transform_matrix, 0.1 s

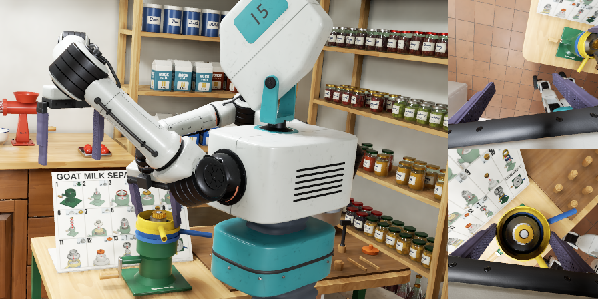R 467 5 997, 11 -32 -94, -94 -34 0, 114. L 425 310 1208, 0 0 -100, 0 -100 0, 128. Base. Camera -799 1010 1530, 70 -69 -20, -69 -72 8
right matrix: 0.320 -0.941 0.113 0.467 -0.883 -0.339 -0.324 0.005 0.343 0.004 -0.939 0.997; gripper: 0.114
left matrix: 1.000 0.000 0.001 0.425 0.000 -1.000 0.000 0.310 0.001 0.000 -1.000 1.208; gripper: 0.128
base: 0.000 0.000 0.000

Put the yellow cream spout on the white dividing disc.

right matrix: 0.319 -0.941 0.113 0.467 -0.884 -0.339 -0.322 0.005 0.341 0.002 -0.940 0.995; gripper: 0.128
left matrix: 1.000 0.000 0.000 0.426 0.000 -1.000 0.000 0.310 0.000 0.000 -1.000 1.207
